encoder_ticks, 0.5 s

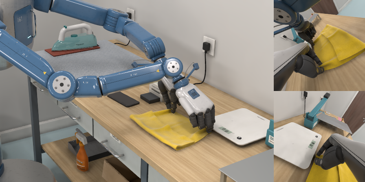R joints 56 9 -33 56 3 -75 71, 1036 -208 23, 20 17 -97, 71 -70 2, 0, tips 22 51 176, 23 82 179, 9 62 106, -14 57 94, -30 55 85. L joints 72 18 -81 76 55 -53 17, 878 -60 23, 11 9 -99, -72 70 -2, 0, tips 21 -51 177, 23 -78 179, 9 -62 106, -14 -57 94, -30 -55 85. Torso joints 374. Camera 1087 -1848 861, -19 90 -39, 98 21 2
2686,2155,1677,2684,2080,1198,2858,0,22,51,176,23,82,179,9,62,106,-14,57,94,-30,55,85,2873,2253,1121,2915,2672,1440,2237,0,21,-51,177,23,-78,179,9,-62,106,-14,-57,94,-30,-55,85,374

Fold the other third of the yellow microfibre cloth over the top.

2682,2154,1675,2686,2077,1197,2861,0,21,58,177,23,76,178,9,62,106,-15,57,94,-30,54,84,2872,2248,1120,2907,2674,1441,2232,0,24,-81,167,28,-48,167,9,-61,101,-14,-57,90,-29,-55,81,373
